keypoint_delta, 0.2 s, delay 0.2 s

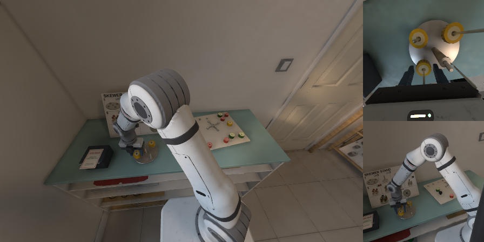R -257 613 376, 0 100 0, 100 0 -2, 50. Base. Camera 671, 0 69 73, 100 0 0

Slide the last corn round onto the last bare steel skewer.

R500449500 B500500500
